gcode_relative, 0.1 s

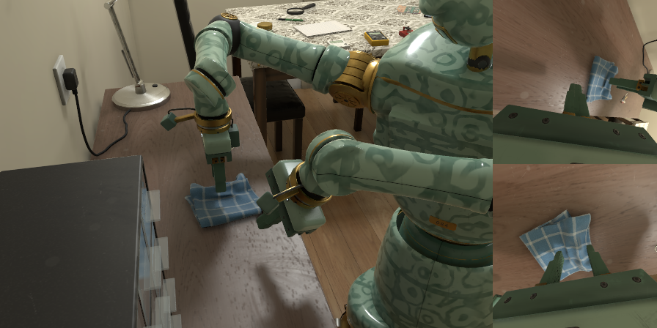R 489 -378 844, -1 0 -100, -70 -72 1, 44. L 567 -212 862, -1 -61 -79, -49 -69 54, 0. Camera 1085 144 1388, -67 -51 -54, -58 81 -4

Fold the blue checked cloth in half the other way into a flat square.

G4 P0
